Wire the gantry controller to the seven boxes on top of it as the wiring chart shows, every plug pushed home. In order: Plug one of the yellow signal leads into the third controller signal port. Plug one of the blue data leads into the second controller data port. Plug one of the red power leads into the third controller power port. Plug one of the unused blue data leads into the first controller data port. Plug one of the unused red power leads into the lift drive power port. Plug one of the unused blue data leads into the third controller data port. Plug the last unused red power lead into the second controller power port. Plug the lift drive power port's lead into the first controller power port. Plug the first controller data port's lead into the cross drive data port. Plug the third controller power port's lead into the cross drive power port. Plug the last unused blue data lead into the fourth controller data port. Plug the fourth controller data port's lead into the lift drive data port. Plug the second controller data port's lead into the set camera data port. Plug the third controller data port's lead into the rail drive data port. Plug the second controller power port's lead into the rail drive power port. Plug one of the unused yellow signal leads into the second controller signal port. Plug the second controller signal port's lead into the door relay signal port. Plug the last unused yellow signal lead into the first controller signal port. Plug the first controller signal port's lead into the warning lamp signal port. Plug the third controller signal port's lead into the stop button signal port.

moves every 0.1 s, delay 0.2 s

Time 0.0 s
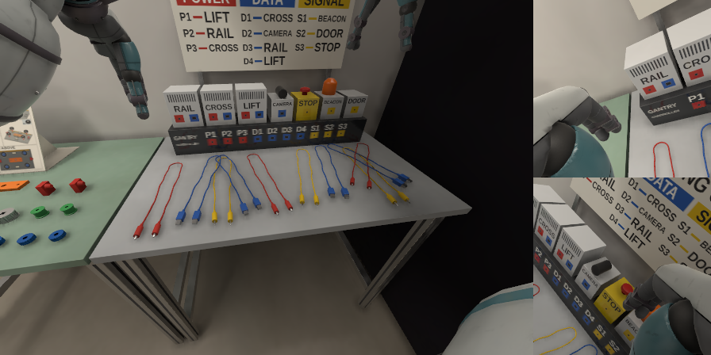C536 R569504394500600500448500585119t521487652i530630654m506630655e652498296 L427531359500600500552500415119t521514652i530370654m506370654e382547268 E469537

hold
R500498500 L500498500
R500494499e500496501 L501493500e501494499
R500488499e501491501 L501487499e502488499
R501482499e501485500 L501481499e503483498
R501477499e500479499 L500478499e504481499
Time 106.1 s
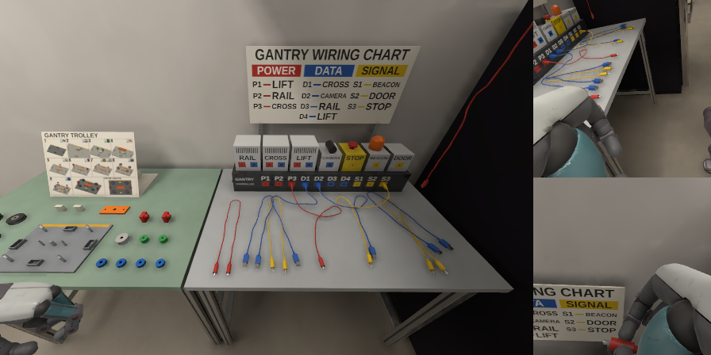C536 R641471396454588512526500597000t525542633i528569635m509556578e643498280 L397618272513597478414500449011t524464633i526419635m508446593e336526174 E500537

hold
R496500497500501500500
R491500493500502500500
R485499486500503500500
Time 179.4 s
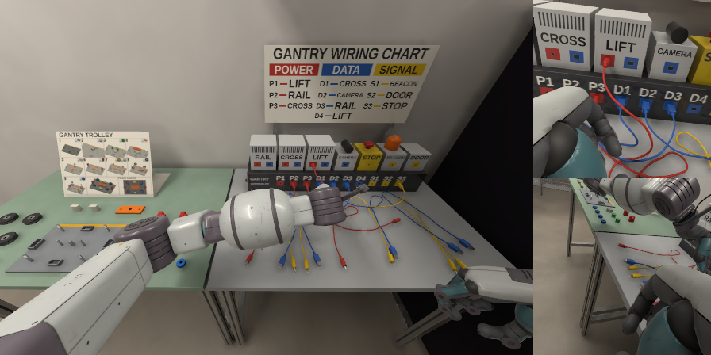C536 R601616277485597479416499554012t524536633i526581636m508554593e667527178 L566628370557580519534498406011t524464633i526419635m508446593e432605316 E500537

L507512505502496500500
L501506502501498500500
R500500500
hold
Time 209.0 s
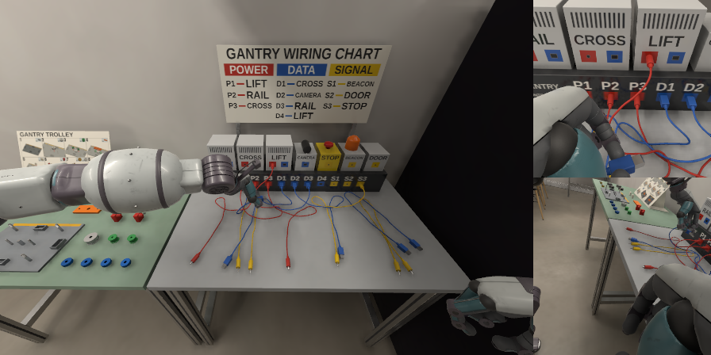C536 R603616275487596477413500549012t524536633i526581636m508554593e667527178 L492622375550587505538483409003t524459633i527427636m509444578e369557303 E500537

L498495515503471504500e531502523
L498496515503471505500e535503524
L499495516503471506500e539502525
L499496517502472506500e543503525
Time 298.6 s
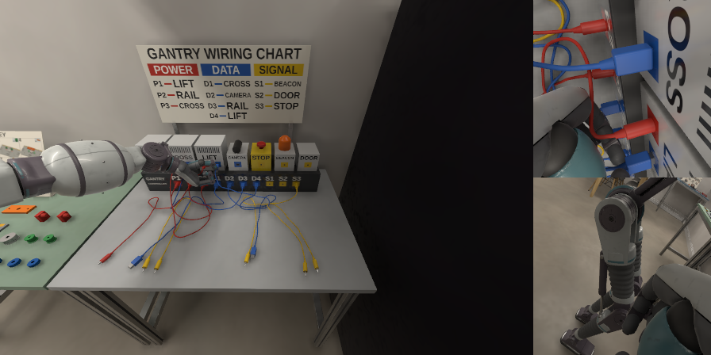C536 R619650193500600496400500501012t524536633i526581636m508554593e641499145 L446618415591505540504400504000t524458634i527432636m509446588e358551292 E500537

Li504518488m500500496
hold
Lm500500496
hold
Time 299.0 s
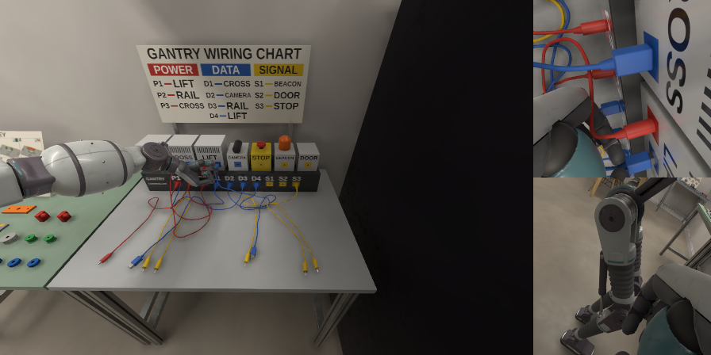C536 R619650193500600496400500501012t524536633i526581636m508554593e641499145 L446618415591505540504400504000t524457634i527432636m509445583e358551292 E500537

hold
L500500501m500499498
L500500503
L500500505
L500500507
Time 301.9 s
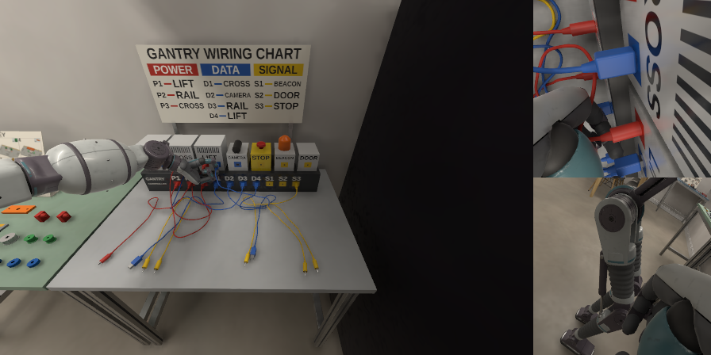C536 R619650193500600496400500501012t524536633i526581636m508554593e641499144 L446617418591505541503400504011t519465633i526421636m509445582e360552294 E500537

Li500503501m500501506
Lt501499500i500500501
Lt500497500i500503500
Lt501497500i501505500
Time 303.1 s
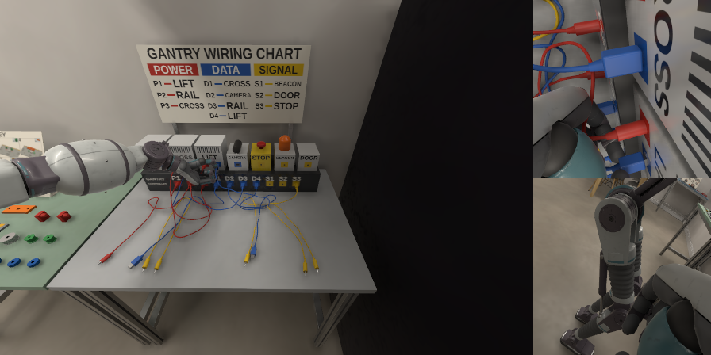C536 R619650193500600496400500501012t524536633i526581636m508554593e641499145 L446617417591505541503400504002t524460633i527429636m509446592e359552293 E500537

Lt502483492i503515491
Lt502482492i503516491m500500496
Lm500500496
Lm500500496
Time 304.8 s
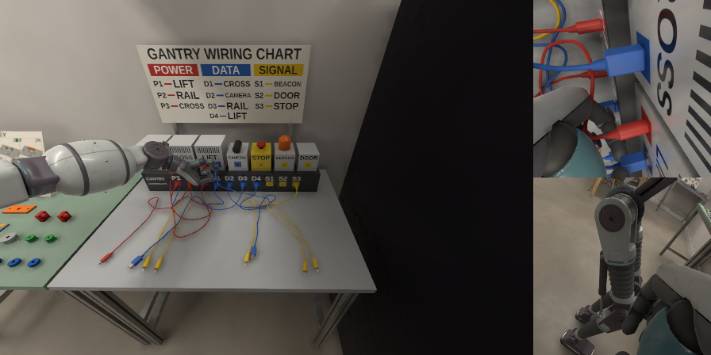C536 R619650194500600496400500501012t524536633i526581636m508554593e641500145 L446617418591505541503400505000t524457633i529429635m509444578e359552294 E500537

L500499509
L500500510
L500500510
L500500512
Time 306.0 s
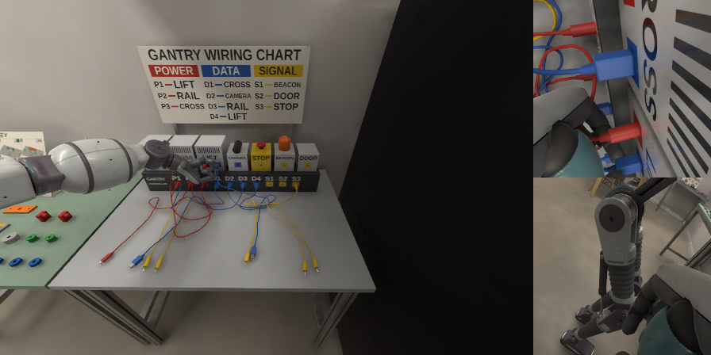C536 R619650194500600496400500501012t524536633i526581636m508554593e640500145 L446617420591505542503400506001t519458632i527429636m509444578e361553296 E500537

hold
L501502504t505487495i503512493
L501502502t502496499i501504499
Lt500501500i500499500
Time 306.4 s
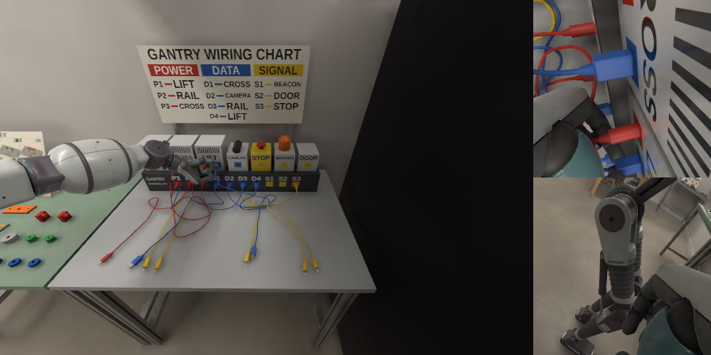C536 R619650194500600496400500501012t524536633i526581636m508554593e641500145 L446617420591505541503400505001t519458632i527430635m509444578e360553295 E500537

hold
Lt500501500
Lt500501500i499498500
Lt500503500i499495500
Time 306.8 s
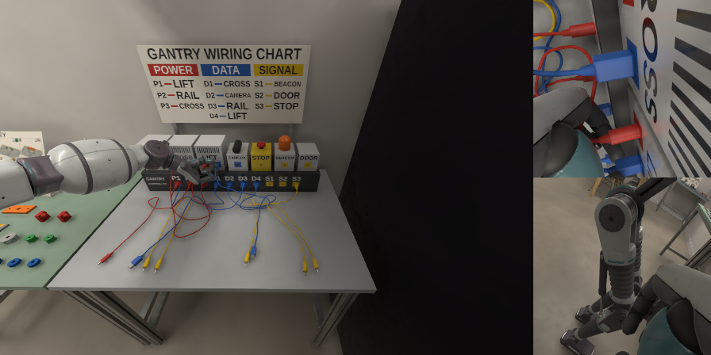C536 R619650194500600496400500501012t524536633i526581636m508554593e641500145 L446618419591505541503400505003t519460632i527429635m509444578e360553295 E500537

Lt503508502i499489500m500501505
Lt505508502i499489500m500501507
Lt505504501i499490500m500500507
Lt503499499i499493500m500500508
L497502499503500500500t501496499m500500507
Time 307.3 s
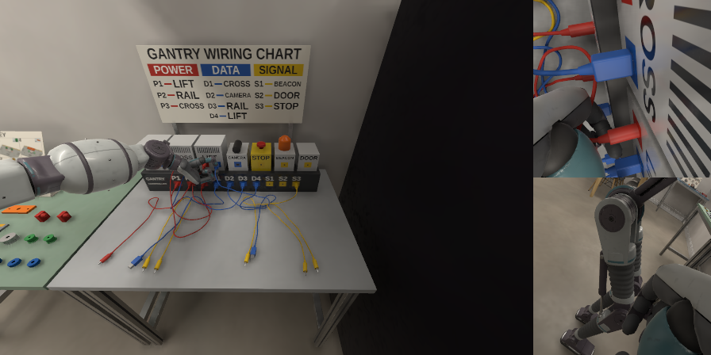C536 R619650194500600496400500501012t524536633i526581636m508554593e641499145 L446618419591505541503400505014t522467634i526420635m509445584e360553295 E500537

L492501496505501501500t500497500m499501506
L486498489505501504500i500499501
L484493481502500508500i500502501
L486490472500500515500i500504501m500500501e484471483
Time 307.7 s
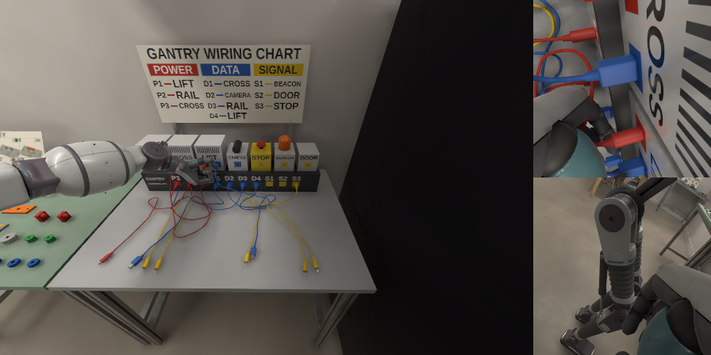C536 R619650193500600496400500501012t524536633i526581636m508554593e641499144 L443618417591506541506400500014t524464633i525415635m508445592e357553291 E500537

L491488468500501522500t500501500i500501500e487461484
L496488471500501527500t501494497i501506497m500500498
L500488476500500529500t500502500i500501500m501500500
L502488479500500531500t500500499i500503499m500500499
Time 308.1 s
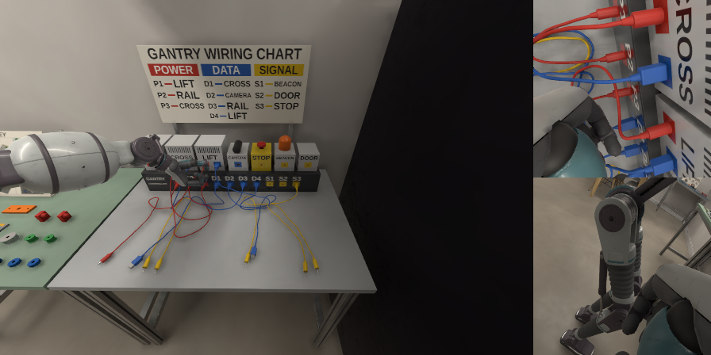C536 R619650194500600496400500501012t524536633i526581636m508554593e641500145 L439615407587526541528404500012t524464633i526417635m508446593e353543286 E500537

L504488480500500532500t500504501i500499501m500500501
L506488480499500533500e519471517
L507488480499500534500i500498501m500500501e520484520
L506489481500500533500t500501501e521494523
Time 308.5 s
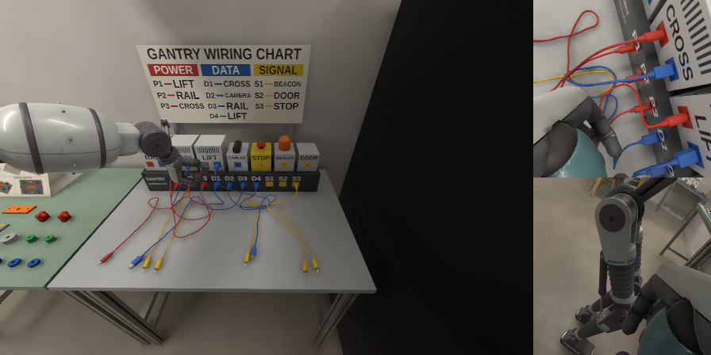C536 R619650193500600496400500501012t524536633i526581636m508554593e641499145 L439610396565564541570429499012t524465632i526419635m508446592e357521288 E500537

L506487483501500532500e526489525
L505492485500499526500e524493523
Re501500500 L505493490500499519500e518500517
L502499494499500511500e510505511
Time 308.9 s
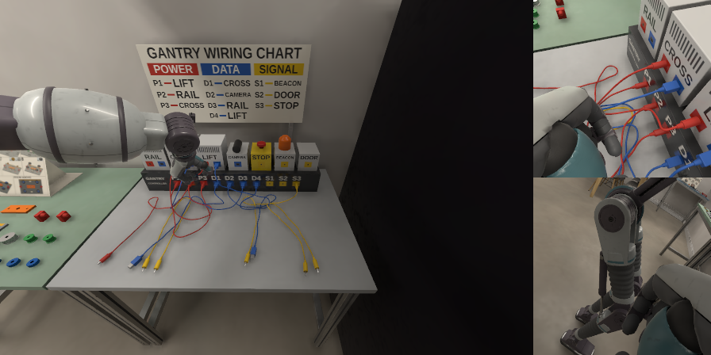C536 R619649193500600496400500501012t524536633i526581636m508554593e640499144 L439606388532585542594465499013t524465633i526418635m508446593e365518296 E500537

Le505502505
hold
hold
hold
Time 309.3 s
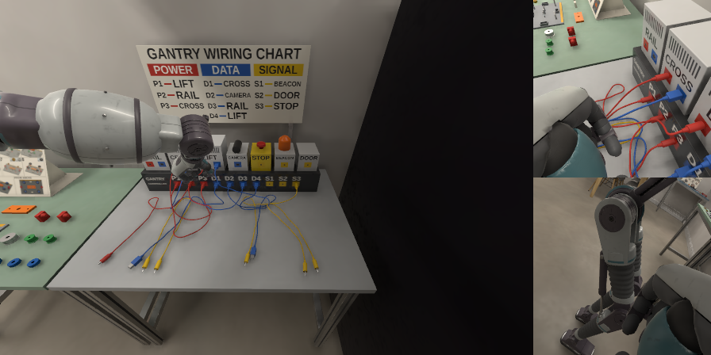C536 R619650194500600496400500501012t524536633i526581636m508554593e641500145 L439606387524588541597474499013t524465633i526418635m508446593e368520299 E500537

hold
L503501498500505500500
L506504495500512501500
L510507492501521502500
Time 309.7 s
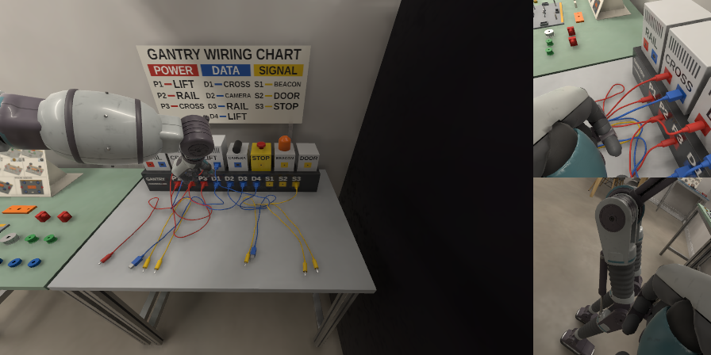C536 R619650194500600496400500501012t524536633i526581636m508554593e641500145 L440607387525588540597474497013t524465633i526418635m508446593e367520298 E500537

L514509491502528502500e487504488
L515510491502532502500e484505485
L515509491502533502500e482505483
L515509492502534501500e483505483
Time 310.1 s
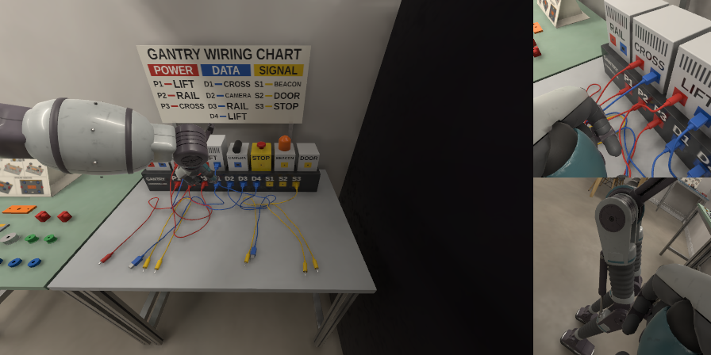C536 R619650194500600496400500501012t524536633i526581636m508554593e641500145 L446610383535589530590478462013t524465633i526418635m508446593e363521294 E500537

L517509493502534501500
L517508493502533500500
L517508492503533500500e489505488
L518508491503534499500
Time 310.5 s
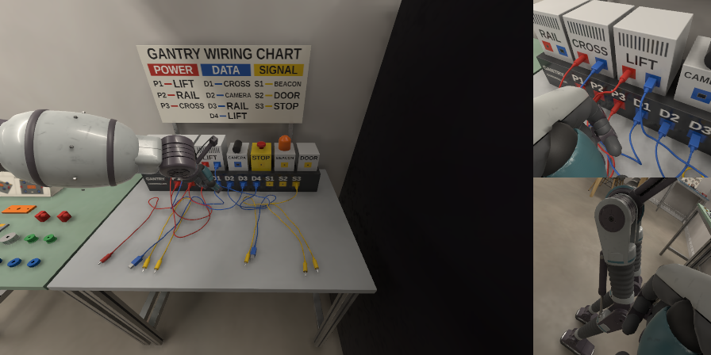C536 R619650194500600496400500501012t524536633i526581636m508554593e641500145 L452613380542589515566481428013t524465633i526418635m508446593e358523290 E500537

L519507492503534499500
L518508492502533499500e494513496
L517506493503533499500
L517507492502532498500
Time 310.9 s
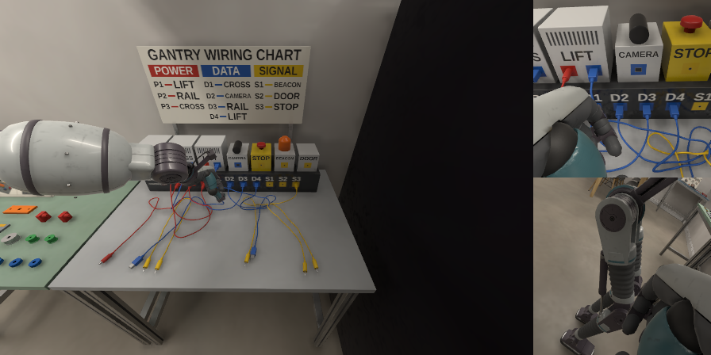C536 R619651194500600496400500501012t524536633i526581636m508554593e641500145 L460618376545589497525484404013t524465633i526418635m508446593e355525287 E500537

L517504492502529498500
L517504493502528498500
L517504494502527498500e502521507
L517505494502527497500e501539507
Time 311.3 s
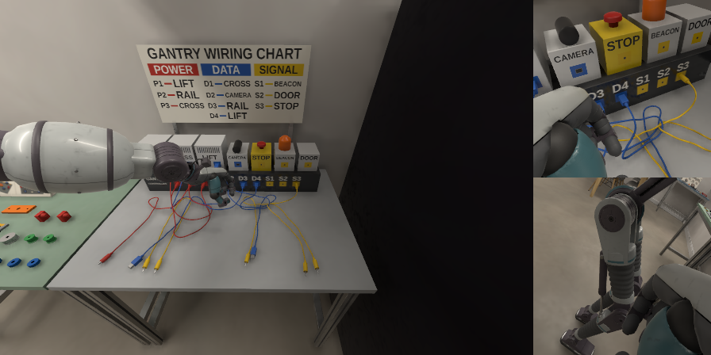C536 R619650194500600496400500501012t524536633i526581636m508554593e641499145 L468620371539589479476488404013t524465633i526418635m508446593e357527289 E500537

L516508493501528497500e502544508
L516508493501529497500
L520511491501530497500
L525510490501532496500
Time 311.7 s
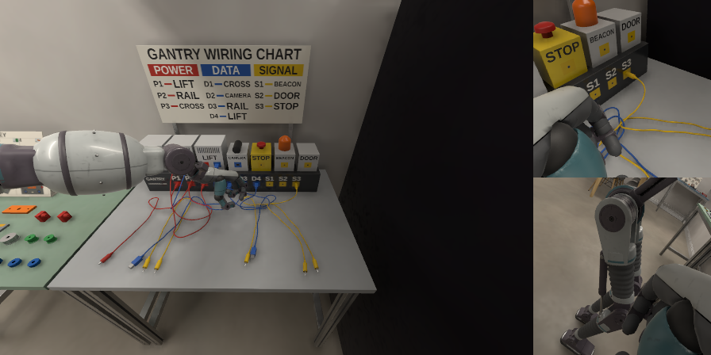C536 R619650193500600496400500501012t524536633i526581636m508554593e641499145 L474622368532589468444491418013t524465633i526418635m508446593e358538291 E500537

L525515488500533496500e528530525
L523518488500533496500e531528526
L522520488500533496500e536528527
L522525486500533497500e540527528
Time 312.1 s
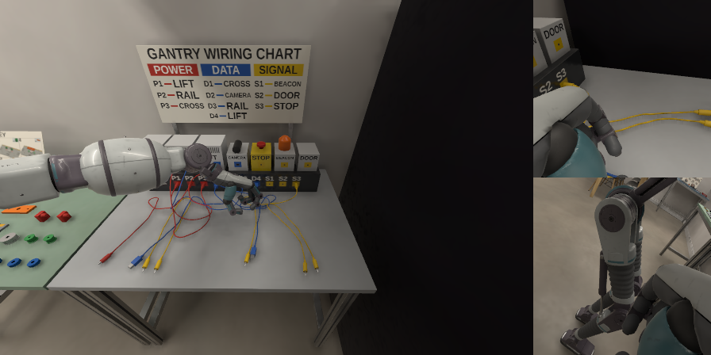C536 R619650194500600496400500501012t524536633i526581636m508554593e641499145 L484628362516589457410496457013t524465633i526418635m508446593e369554303 E500537

L517526486500532498500e540523525
L511530483499529499500e536522520
L506525486499521499500e526516513
L502516490499513500500
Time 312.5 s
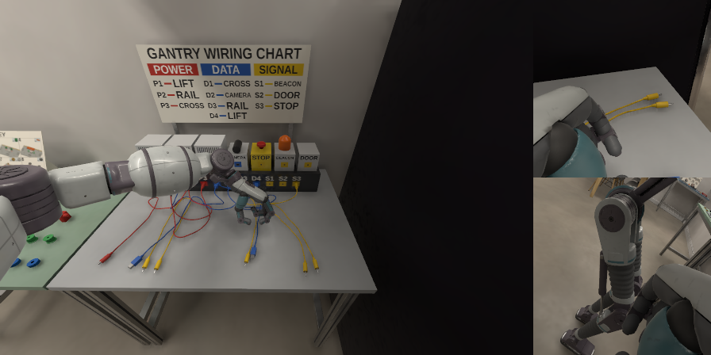C536 R619650193500600496400500501012t524536633i526581636m508554593e641499145 L490638357501589454400500497013t524465633i526418635m508446593e381562311 E500537

L499508495500506501500
hold
hold
hold
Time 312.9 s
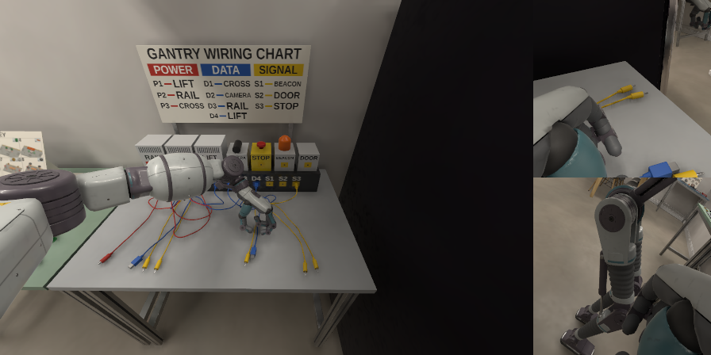C536 R619650194500600496400500501012t524536633i526581636m508554593e641500145 L490644353494588454401500514013t524465633i526418635m508446593e388567314 E500537

L499500494
L497500486
L496502477
L496505471500501500500e485500491
L498513475e490503493
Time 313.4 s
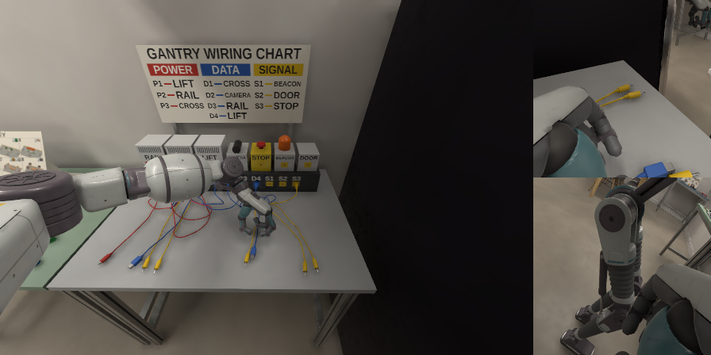C536 R619650193500600496400500501012t524536633i526581636m508554593e641500144 L490644349493588454401500514013t524465633i526418635m508446593e385568312 E500537

L504517484e498507497
L510515492e505508501
L515507496e509505504
L517503497e510503506
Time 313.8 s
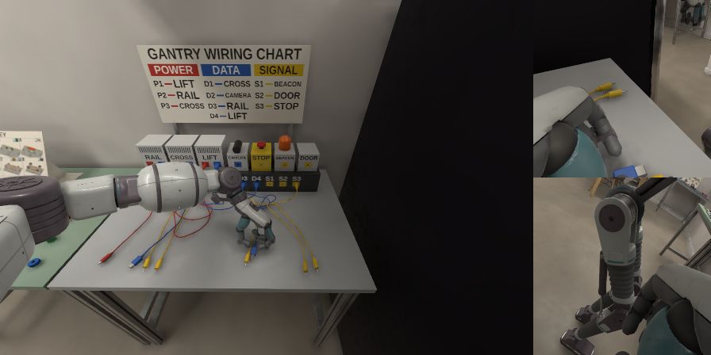C536 R619650194500600496400500501012t524536633i526581636m508554593e641499145 L490649340493588454401499515013t524465633i526418635m508446593e383570311 E500537

L517502496e510503506
L515504497e509504505
L513505499e509504504
L507507499e506505502
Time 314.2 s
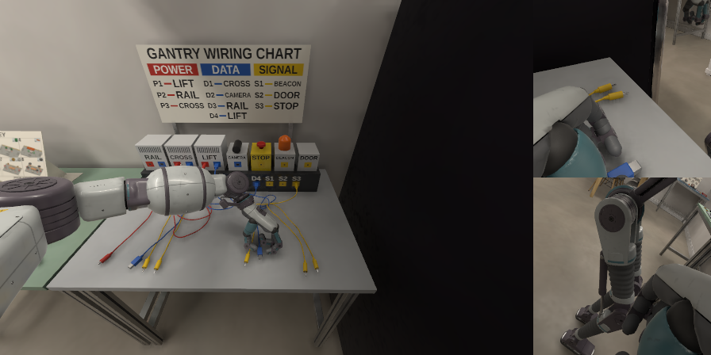C536 R619650193500600496400500501012t524536633i526581636m508554593e641499145 L496651339492588453401499515013t524465633i526418635m508446593e386570313 E500537

L502506500e502503500
hold
hold
Lt500498500i500502500
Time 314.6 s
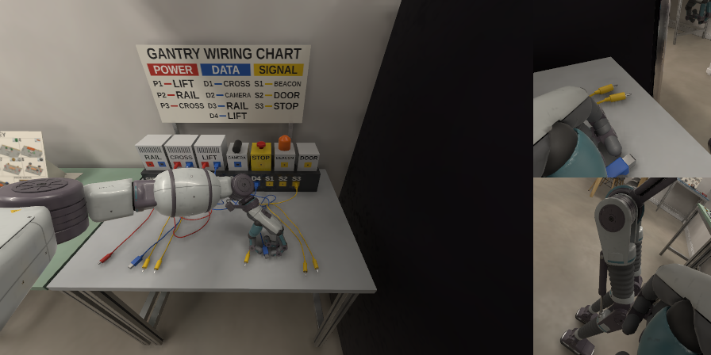C536 R619650194500600496400500501012t524536633i526581636m508554593e641500145 L500653339493588454401500515013t525465633i526418635m508446593e389572314 E500537

Lt499495500i500505500
hold
Li500505500
Lt499503500i500501500
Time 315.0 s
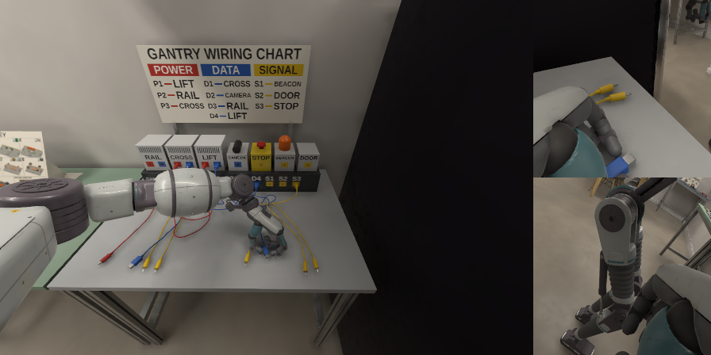C536 R619650194500600496400500501012t524536633i526581636m508554593e641500145 L500653339493588454401500515009t525463633i526421635m508446593e389572314 E500537

L500502500t500497498i501506497m500500498
Lt501490495i502512494m500501496
Lt502483493i503516492
Lt501487495i502511495m500500496
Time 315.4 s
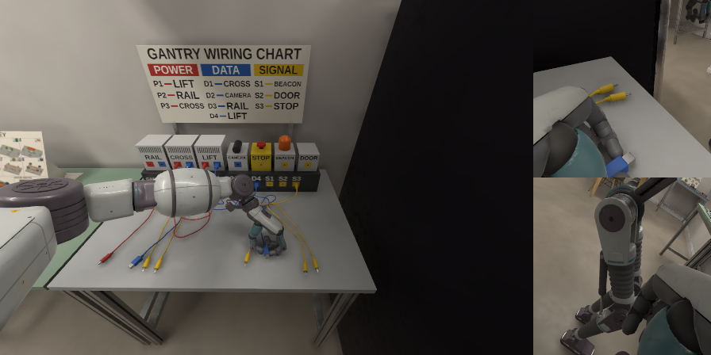C536 R619650194500600496400500501012t524536633i526581636m508554593e641500145 L500653339493588454401499515008t525463632i526423635m508446592e389572314 E500537

Lt501485494i502513494m500500496
Lt502484493i503514493m500500496
Lt502483493i503516493m500500496
Lm500500496
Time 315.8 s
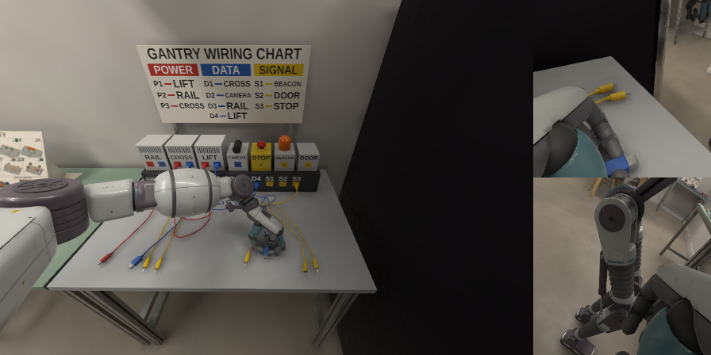C536 R619650194500600496400500501012t524536633i526581636m508554593e641500145 L500653339493588454401499515003t525460632i527427634m509446587e389572314 E500537

hold
Lm500500496
L500500500t502487495i502512494m500500498
Lt501495498i501504498m500500501
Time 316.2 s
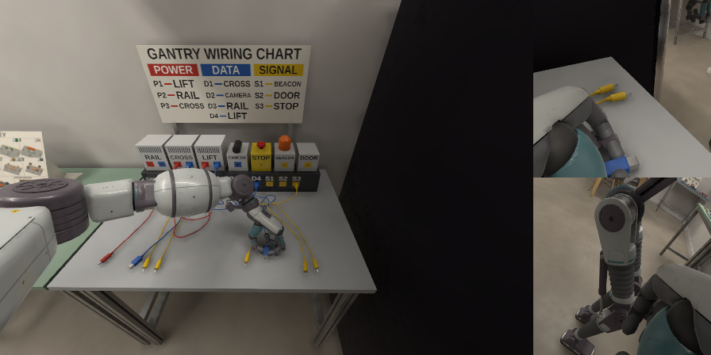C536 R619650194500600496400500501012t524536633i526581636m508554593e641500145 L500653339493588454401500515002t524459632i527427635m509446582e389572314 E500537

L499501499t500501500i501500500
Li500499500
Lt500501500
L500500501499502500500t500501500i499499500
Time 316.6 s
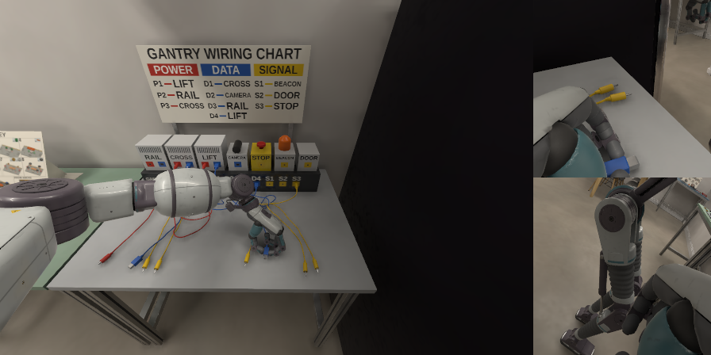C536 R619650193500600496400500501012t524536633i526581636m508554593e641499145 L500653339493588454401500515003t524460632i528426635m509446582e389572314 E500537

L501500503499503500500t500504500i499497500
L501501504500503499500t500506500i499493499m500500503
L501502503t500507501m500500507
Lt500504501i499496500m500500508
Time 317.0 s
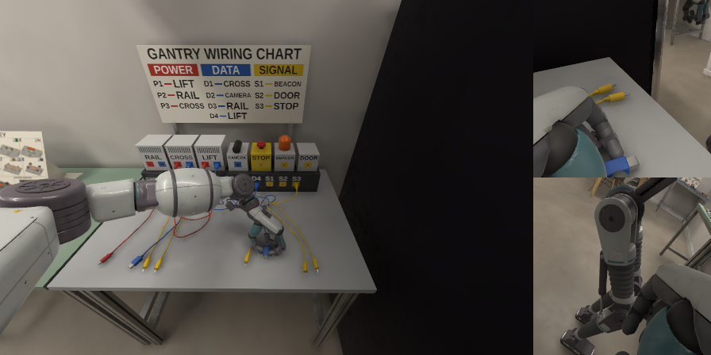C536 R619650193500600496400500501012t524536633i526581636m508554593e641499145 L500653339492588453402500517007t524463632i526424635m509446583e390573314 E500537

Lt500503502i500499501m500500506
Lm500499504
hold
Lt499497501i500502500
